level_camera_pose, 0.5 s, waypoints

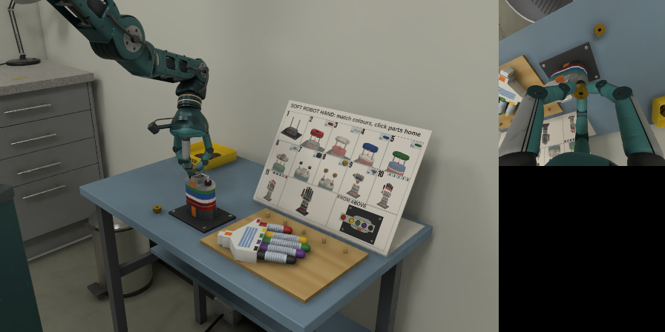R -152 458 1118, 1 100 1, 12 -1 99, 17, tips 0 -19 151, 14 8 151, -14 8 151. Base. Camera 590, 0 38 93, 100 1 0
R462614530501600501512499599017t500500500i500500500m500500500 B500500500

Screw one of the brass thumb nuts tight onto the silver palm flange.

R462615529501600500595499531003t500520489i479486486m521486486
